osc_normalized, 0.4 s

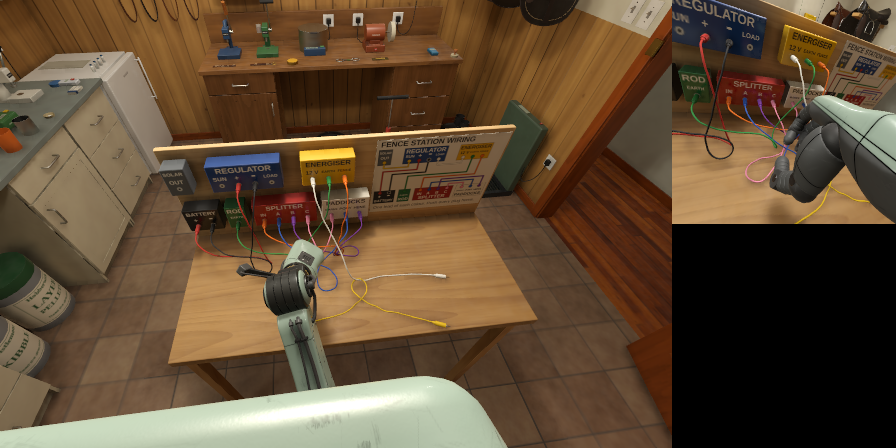R -20 529 178, -24 28 -93, 52 85 12, 11, tips 22 35 129, 24 78 131, 8 53 90, -14 48 79. Base. Head 83 48. Camera 39 78 847, 8 66 -74, 99 -12 0

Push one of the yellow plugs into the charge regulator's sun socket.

[-0.045, -0.230, -0.361, -0.066, 0.059, 0.386, 0.82, 0.000, 0.000, 0.000, 0.000, 0.000, 0.000, 0.000, 0.000, 0.000, 0.000, 0.000, 0.000, 0.000, 0.000, 0.000, 0.000, 0.000]
